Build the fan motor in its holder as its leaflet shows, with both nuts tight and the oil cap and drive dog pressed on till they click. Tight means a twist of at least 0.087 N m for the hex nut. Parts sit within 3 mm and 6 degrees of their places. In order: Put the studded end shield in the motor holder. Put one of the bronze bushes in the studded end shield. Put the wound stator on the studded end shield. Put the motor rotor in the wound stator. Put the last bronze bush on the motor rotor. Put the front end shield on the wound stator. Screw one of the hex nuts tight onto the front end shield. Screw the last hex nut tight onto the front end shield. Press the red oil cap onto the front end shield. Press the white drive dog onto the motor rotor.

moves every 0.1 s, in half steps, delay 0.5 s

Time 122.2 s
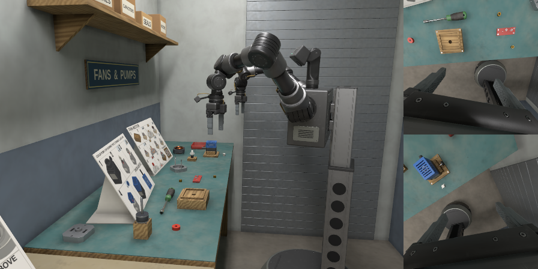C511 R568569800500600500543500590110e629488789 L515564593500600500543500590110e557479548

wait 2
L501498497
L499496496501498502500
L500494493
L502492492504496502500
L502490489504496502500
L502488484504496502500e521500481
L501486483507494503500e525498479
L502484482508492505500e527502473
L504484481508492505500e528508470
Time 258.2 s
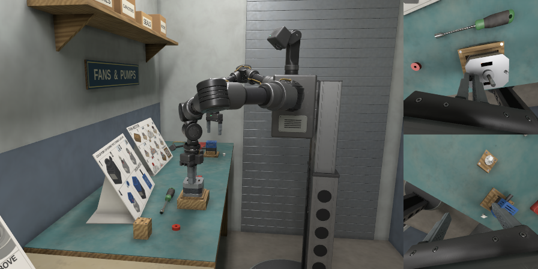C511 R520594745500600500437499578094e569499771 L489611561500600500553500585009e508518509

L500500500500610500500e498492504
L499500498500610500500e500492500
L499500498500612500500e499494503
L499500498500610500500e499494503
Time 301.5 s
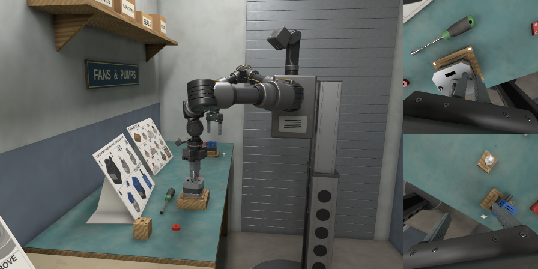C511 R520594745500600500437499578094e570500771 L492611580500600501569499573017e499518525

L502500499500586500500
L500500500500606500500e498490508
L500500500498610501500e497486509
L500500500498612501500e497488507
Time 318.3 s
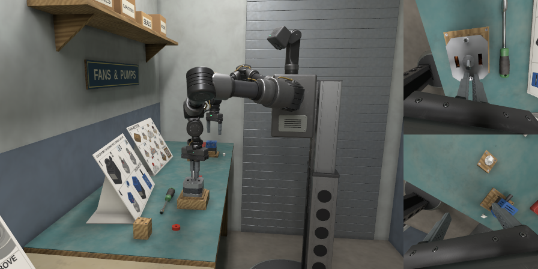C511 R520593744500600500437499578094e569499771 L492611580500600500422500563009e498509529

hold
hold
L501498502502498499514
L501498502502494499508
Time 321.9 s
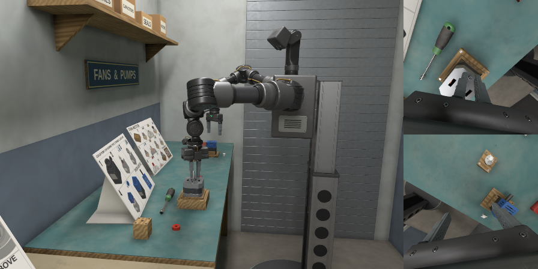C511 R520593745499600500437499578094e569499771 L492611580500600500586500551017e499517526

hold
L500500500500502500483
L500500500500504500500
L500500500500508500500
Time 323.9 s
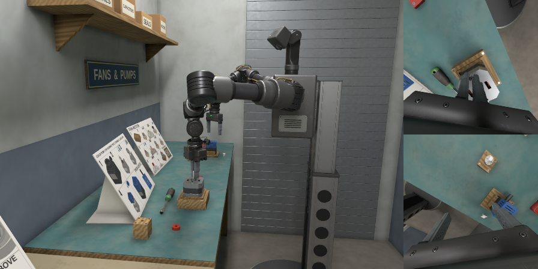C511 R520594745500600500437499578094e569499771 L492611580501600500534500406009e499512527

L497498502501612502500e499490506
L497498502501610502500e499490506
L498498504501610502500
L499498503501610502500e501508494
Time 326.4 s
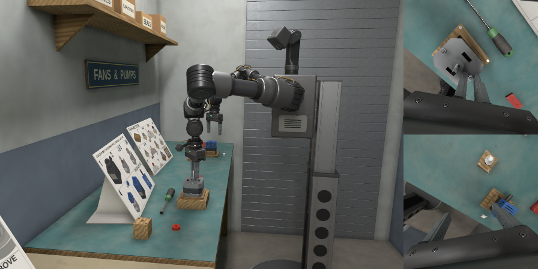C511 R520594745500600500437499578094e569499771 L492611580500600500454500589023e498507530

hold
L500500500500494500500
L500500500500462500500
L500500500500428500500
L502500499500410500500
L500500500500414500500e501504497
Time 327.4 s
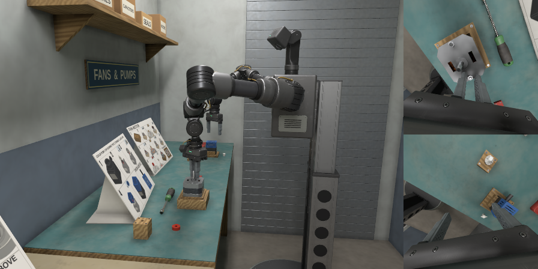C511 R520594745500600500437499578094e569499771 L492611580500600500417500555018e498509529

hold
hold
hold
L500500500500504500500
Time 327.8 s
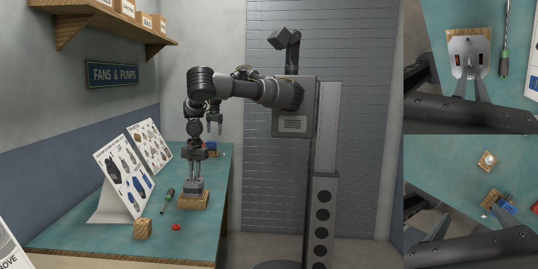C511 R520594745500600500437499578094e569499771 L492611580500600500409500540018e498509529

L500500500500522500500
L500500500500544500500
L500500500500556500500
L500500500500558500500
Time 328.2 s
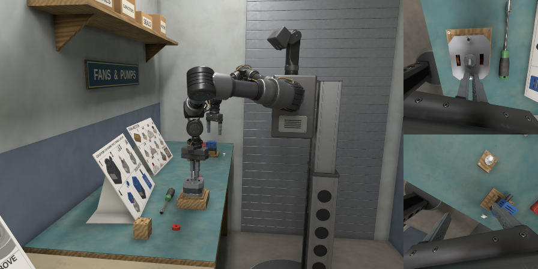C511 R520594745500600500437499578094e569499771 L492611580500600500409500540009e498509529

L500500500500558500500
L498500501500554500500
L498500501500534500500
hold
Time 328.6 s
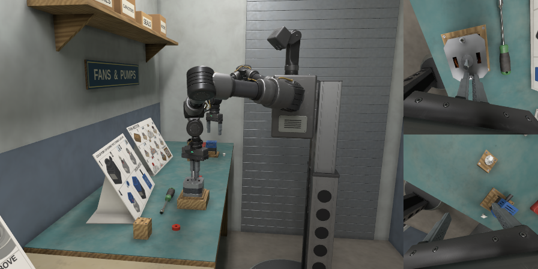C511 R520594745500600500437499578094e569499771 L492611580500600500425500566010e498509529

L499500503500502500500
hold
hold
L499500503500500500515
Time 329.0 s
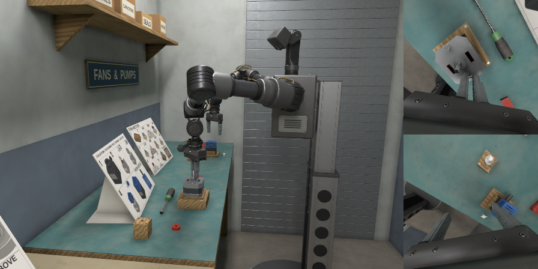C511 R520594745500600500437499578094e569499771 L492611580500600500448500585010e498508529

L499500503500500500508e500494500
L500500500e500494500
Le500496500
hold
hold
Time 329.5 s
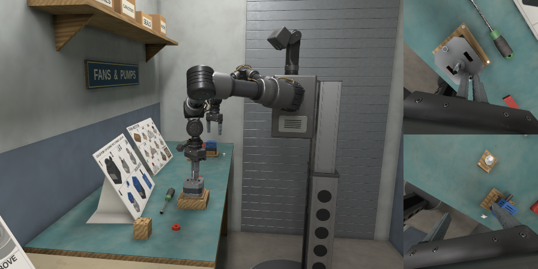C511 R520594745500600500437499578094e569499771 L492611580500600500448500586010e498508530

hold
L500486500
L501470497500500500504
L500450493501496502500
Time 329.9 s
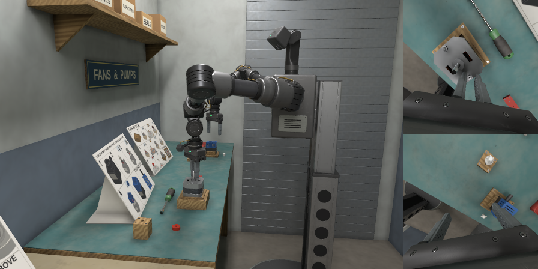C511 R520594745500600500437499578094e569499771 L492611580500600500448500586018e498508530

L496440483500490500507
L489442457500478500500
L481454431500466500510e540472433
L476476401502452499500e550490415
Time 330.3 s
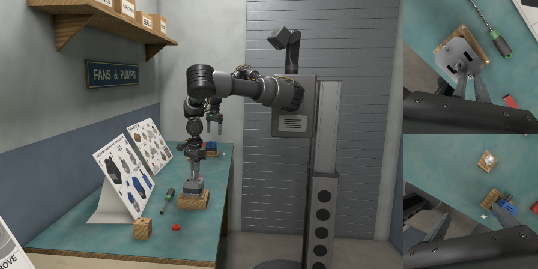C511 R520594745500600500437499578094e569499771 L492607580500600500448500586022e499506529

L473494382502442499506
L472514373499436498500
L471530375499436498504
L473548382498438501500e544554433
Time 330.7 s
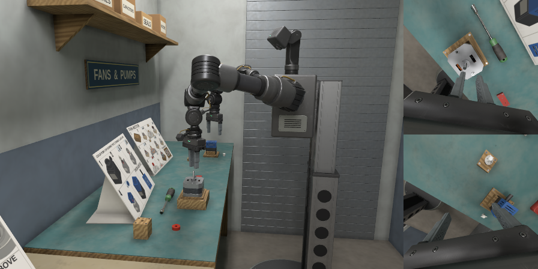C511 R520594745500600500437499578094e569499771 L490596570500600500433500574035e505499520

L474562388498440501500
L474572390498440501500e532564458
L474574395498444501504e528558465
L479568409498452501500
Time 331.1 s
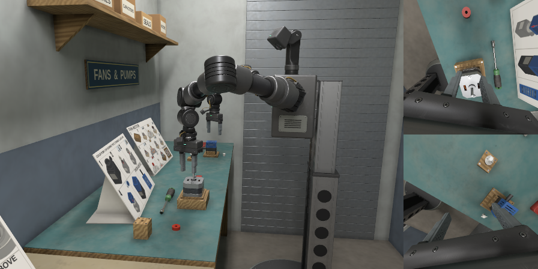C511 R520593744500600500437499578094e569499771 L484600544501600501407500537045e516503502

L483560427498462501500
L489550454498474501500
L493538478498486501500
L497524495
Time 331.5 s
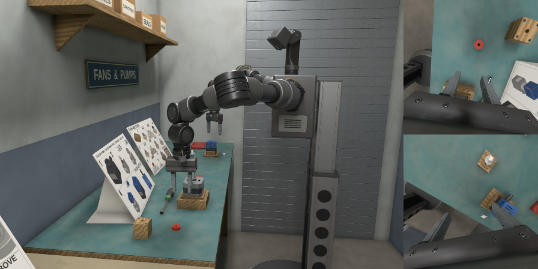C511 R520594745500600500437499578094e569499771 L480613524501600501400501501049e523516492

L499516498
hold
hold
hold
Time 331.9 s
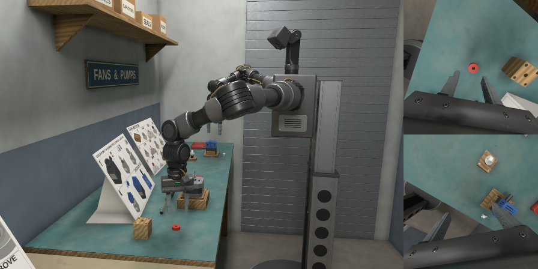C511 R520594745500600500437499578094e569499771 L477624513501600500402501480049e524521491

hold
hold
L498510501
L498522501
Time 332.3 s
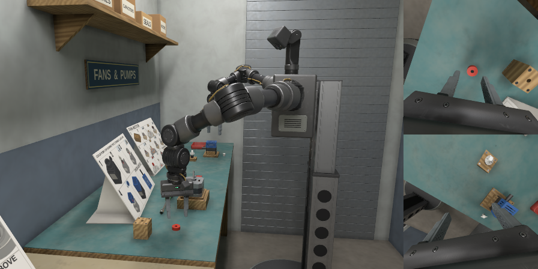C511 R520594745500600500437499578094e569499771 L477625513500600500402500480049e524522492

L496536501
L494544502501498502500
L496540501
L499528498e499524503
L500516500
L500508500
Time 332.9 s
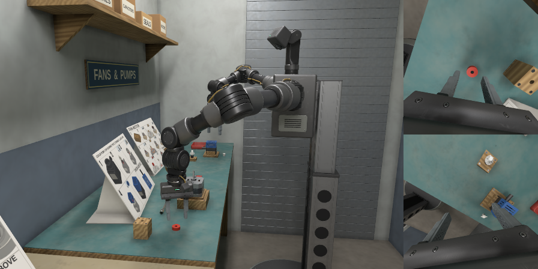C511 R520594745500600500437499578094e569499771 L477629513500600500402500480049e522524493

L498504501
hold
hold
hold
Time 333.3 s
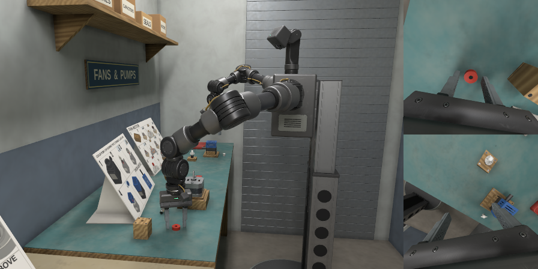C511 R520593745500600500437499578094e569499771 L476636513500600500402500479049e521529494

L502498499500500500460
L500498500500500500460
L500500500500500500460
L500500500500500500470
hold
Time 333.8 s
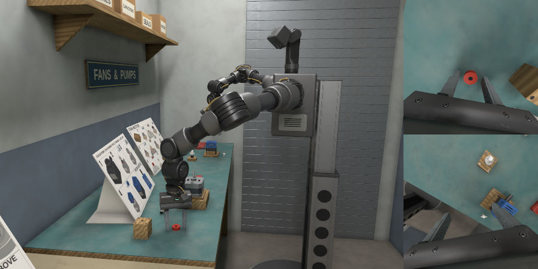C511 R520594745500600500437499578094e569499771 L476637513500600500402500480049e521529494

hold
L500492500
L500480500
L500460500
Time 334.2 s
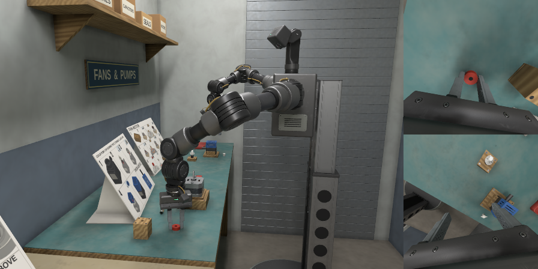C511 R520594745500600500437499578094e569499771 L476636513500600500402500480029e521529494

L498440501
L500436500
L500448500
L500470500
L500488500
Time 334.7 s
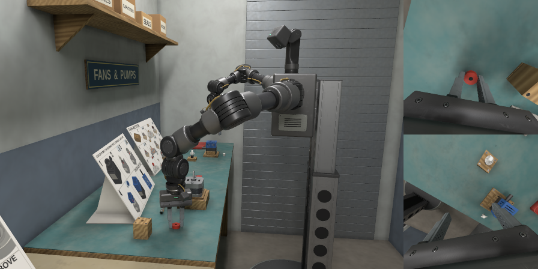C511 R520594745500600500437499578094e569499771 L476632513500600500402500480029e522527493

hold
hold
hold
L504490514
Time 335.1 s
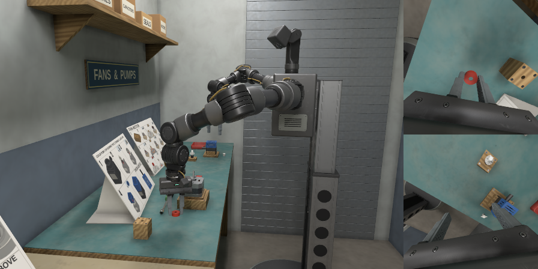C511 R520594745500600500437499578094e569499771 L476621513500600500402500480029e525522491

L509478532
L516460557
L524446577499498498500
L529434596
L529430607501498497500e471460529
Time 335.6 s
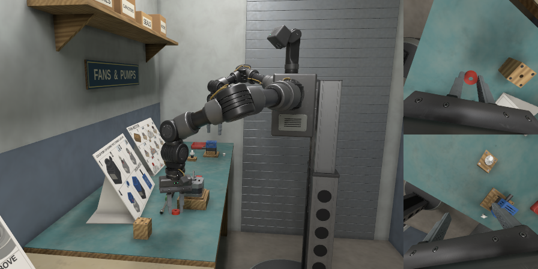C511 R520594745500600500437499578094e569499771 L476621513500600500402500480029e525522491

L529428610502498499500e464444540
L530430612e458434553
L532444615499498498500e452438565
L534462614499496498500e450456573
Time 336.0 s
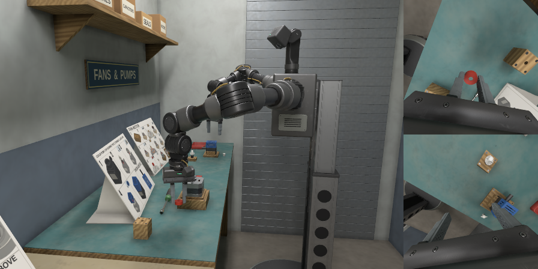C511 R520594745500600500437499578094e569499771 L480611528499600500402499479029e523518492

L529484603e453476571
L524502585
L516516557
L507522529
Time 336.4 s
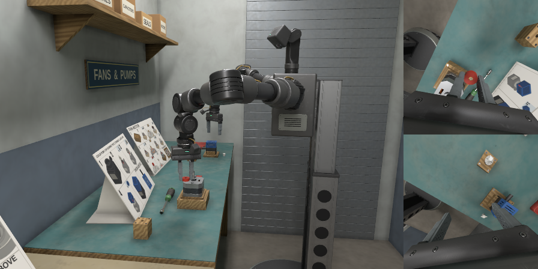C511 R520594745500600500437499578094e569499771 L486597552499600500403499477029e514506503

L502520511
L501514502
hold
L500502500
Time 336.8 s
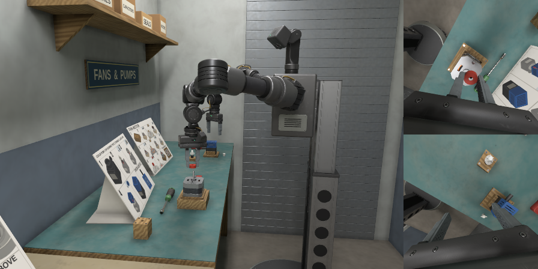C511 R520594745500600500437499578094e569499771 L491596569500600499403500476029e506504516

hold
hold
hold
L499508498
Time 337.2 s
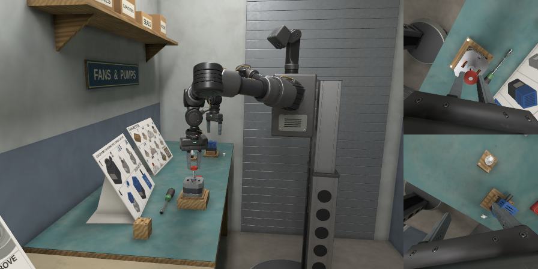C511 R520594744500600500437499578094e569499771 L491599571500600500403500476029e504506517

L499514498
L500516500
L500514500
L500512500
L500510500
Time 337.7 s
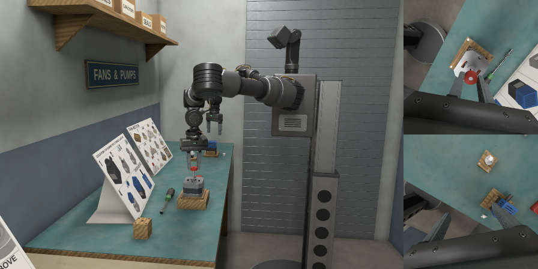C511 R520594745500600500437499578094e569499771 L491600571500600500403500476029e504506517

L500514500
L500520500
L500522500
L500518500
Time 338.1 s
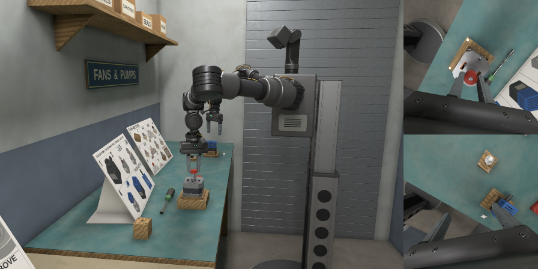C511 R520594745500600500437499578094e569499771 L491603571500600500403500476029e504508518

L500512500
L499506498
L499504498
L502502499
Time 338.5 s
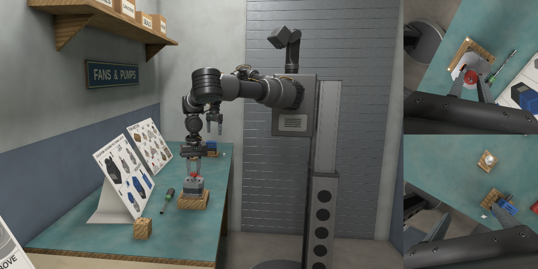C511 R520594745500600500437499578094e569499771 L491607571500600500403500476029e503511518

L503502501
hold
L502500503
L499500503
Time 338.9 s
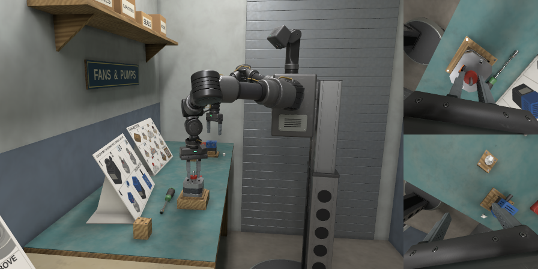C511 R520594745500600500437499578094e569499771 L491609570500600500403500476029e503512518

L498502501
L498504501
L500504500
L502504499
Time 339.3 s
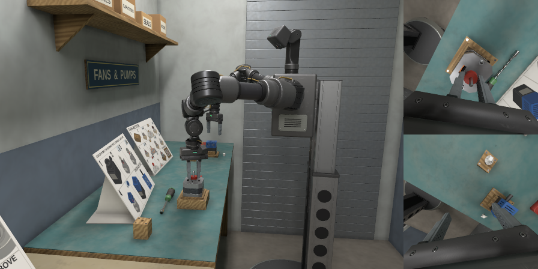C511 R520594745500600500437499578094e569499771 L491609571500600500403500476029e503512518

L502504499
hold
hold
hold
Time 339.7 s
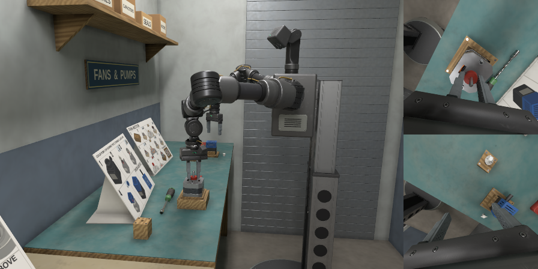C511 R520594745500600500437499578094e569499771 L491609571500600500403500476029e503513518

L500502500
L500506500
L500510500
L500514500
L500516500
L500516500
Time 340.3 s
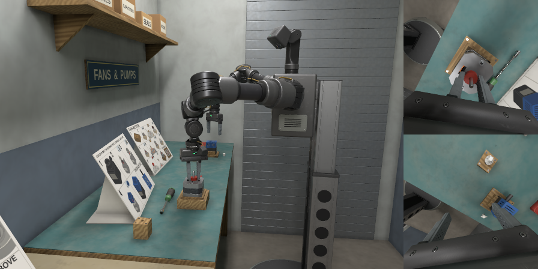C511 R520594745500600500437499578094e569499771 L491610571500600500403500476029e503513518

hold
hold
L502506499502498499500
L502502499
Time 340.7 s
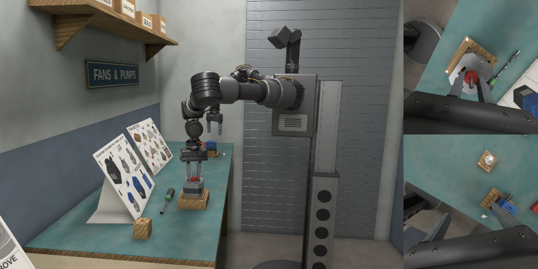C511 R520593745499600500437499578094e569499771 L491611571499600500403499476029e503514518

L502500499
hold
hold
hold
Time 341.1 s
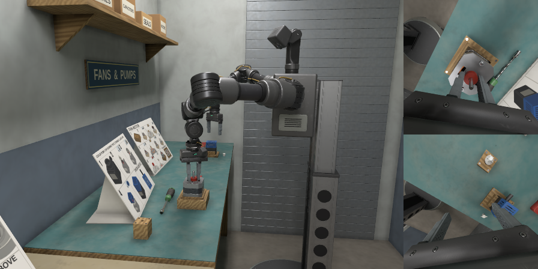C511 R520594745500600500437499578094e569499771 L491611571500600500403500476029e503514518

hold
L500498500
hold
L500496500
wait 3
L502496499500500500514
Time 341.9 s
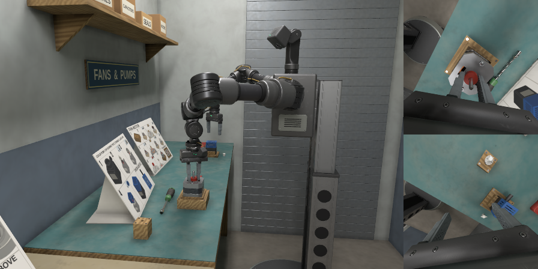C511 R520594745500600500437499578094e569499771 L491611571500600500403500476029e503514518

L502496499500500500513
hold
hold
L500500500
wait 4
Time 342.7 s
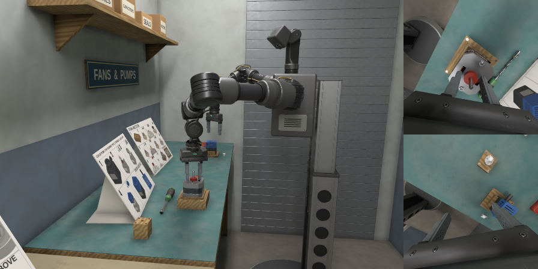C511 R520594745500600500437499578094e569499771 L491610571500600500403500476042e503514518

R505500508500488500494 L502488499e501484502
R513500520500472500479 L502470499
R525500534500450500500 L502448496
R536502548500430500472 L507430488500498500500
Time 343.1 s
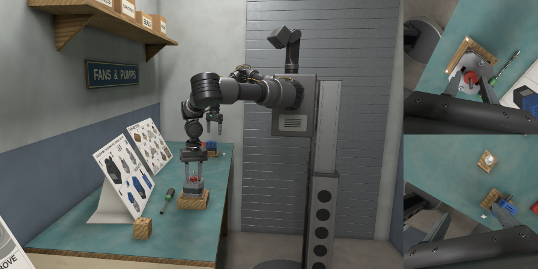C511 R520594745500600500437499578094e569499771 L491610571500600500403500475042e503514518

R542506556500412500500e556518530 L516418470500494500500
R545516559500404500488 L525416448499490498500
R544536557500400500500 L537422425499486498500e564452427
R539556553502400499495e545546521 L544436409499482498500e582454418
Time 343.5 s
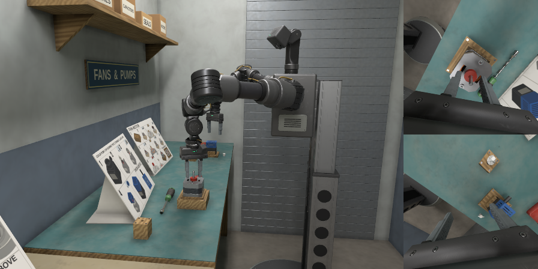C511 R523594750500600500419500559066e573499773 L491603570500600500403500475042e504509517

R534574549503400501500e536562519 L544450407500482500500e587472417
R531586544500404500497e530564516 L540464414499484498500
R528586539500418500500e521558510 L531480434499488498500
R521576532500436500500e514548507 L521494455499492498500
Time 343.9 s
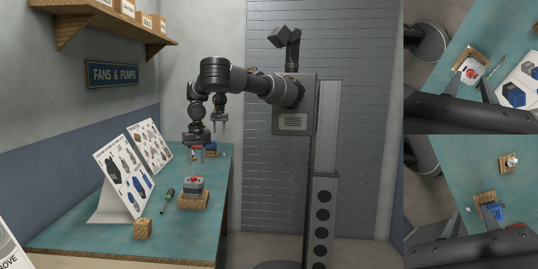C511 R531598760500600499400500503047e584504779 L496588561500600500405500469042e513499506

R511556521501460502500e507530503 L509500477499496498500
R507540510501478502500
R502526503 L502500499
R501514502
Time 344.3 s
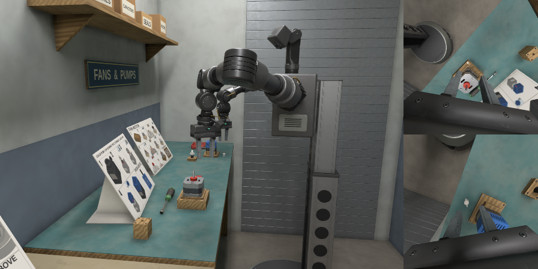C511 R538614770500600500420500440039e590516782 L504580543499600501409500459042e530497490

hold
hold
hold
hold
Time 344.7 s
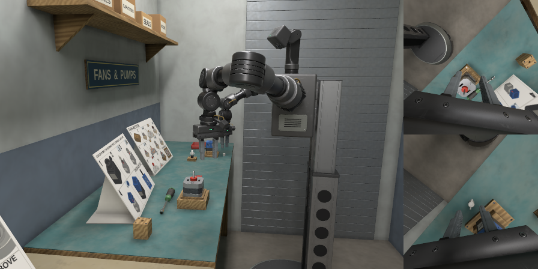C511 R540624773500600500434500425039e590521782 L506580541500600500410500457042e533498488

hold
R499512498
R498526497
R498540497
R496546498500498500500
R498542501
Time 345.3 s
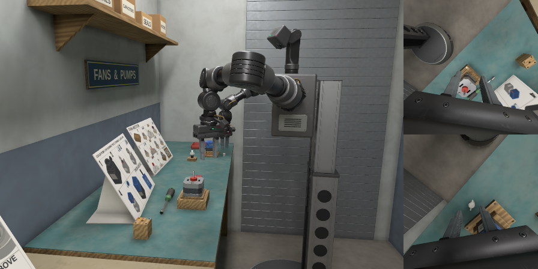C511 R540624773500600500433500425039e590521782 L506580541500600500410500457042e533498488

R500530500500500500500
R500516500 L500500500
R500508500
hold
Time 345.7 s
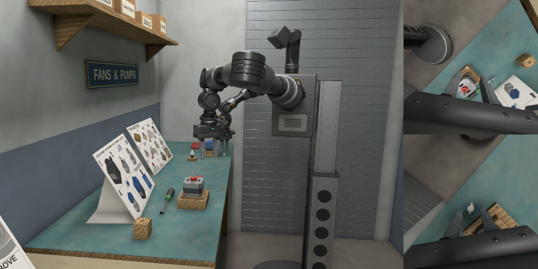C511 R539632772500600500434500425039e587525781 L506580541500600500410500457042e533498488

hold
hold
hold
R502500499
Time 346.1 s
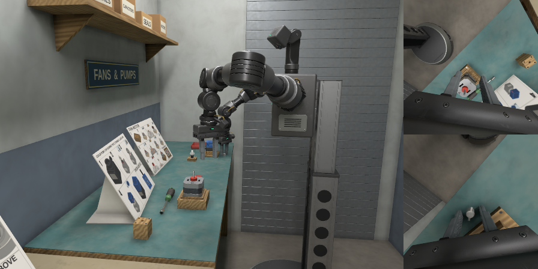C511 R539636772500600500434500425039e585527781 L506580541500600500410500457042e532498488

R503500501
hold
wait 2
R500500500500500500461
hold
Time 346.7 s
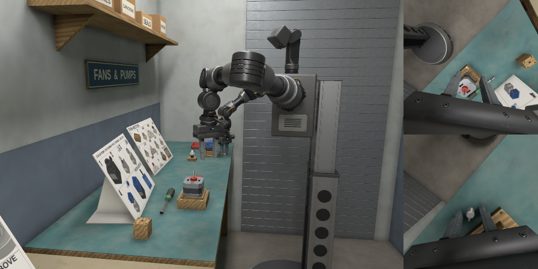C511 R539636772500600500434500425039e586527781 L506580541500600500410500457042e532498488

hold
hold
hold
hold
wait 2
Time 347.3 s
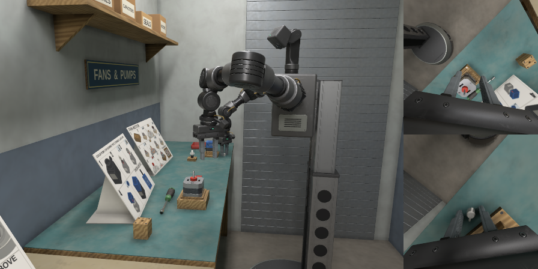C511 R539636773500600500434500425022e586527781 L506580541500600500410500457042e532498488

R500486500
R499470498
R497448492
R493430486500504500500 L499500498
R484418468500508500500
R471416448499514498500
